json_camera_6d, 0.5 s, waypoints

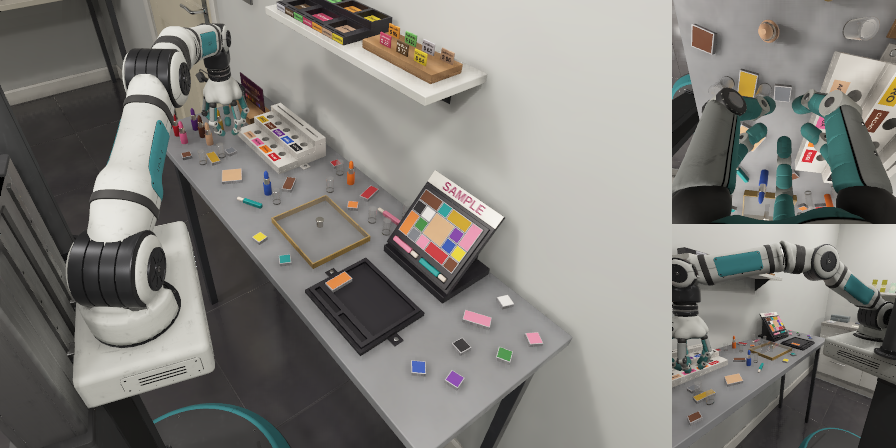R -308 -278 1405, 0 75 66, 99 9 -10, 41, tips 0 -28 146, 27 -9 147, 17 23 147, -16 23 147, -27 -9 146. Base. Camera 826, 0 -74 -67
{"arm": {"position": [-0.308, -0.278, 1.405], "rotation": [0.138, -0.655, 0.743, 0.990, 0.093, -0.102], "gripper": 0.041, "thumb": [0.000, -0.028, 0.146], "index": [0.027, -0.009, 0.147], "middle": [0.017, 0.023, 0.147], "ring": [-0.016, 0.023, 0.147], "little": [-0.027, -0.009, 0.146]}, "base": [0.000, 0.000, 0.000]}

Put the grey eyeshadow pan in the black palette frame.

{"arm": {"position": [-0.312, -0.281, 1.410], "rotation": [0.138, -0.661, 0.738, 0.990, 0.094, -0.101], "gripper": 0.041, "thumb": [0.000, -0.029, 0.147], "index": [0.027, -0.008, 0.147], "middle": [0.017, 0.023, 0.147], "ring": [-0.016, 0.023, 0.147], "little": [-0.028, -0.009, 0.147]}, "base": [0.000, 0.000, 0.000]}
